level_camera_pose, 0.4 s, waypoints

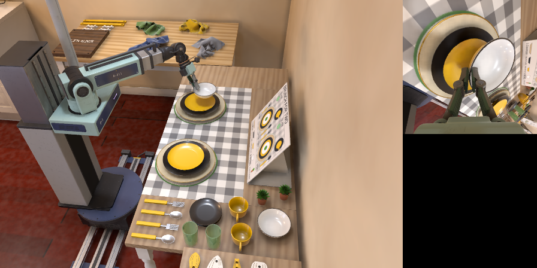R -76 1074 1538, 38 88 -27, 72 -47 -51, 6. Camera 1181, -3 68 73, 100 4 0
R481769634538588473572453449006

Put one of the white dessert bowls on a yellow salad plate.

R474778631538588472571453447022
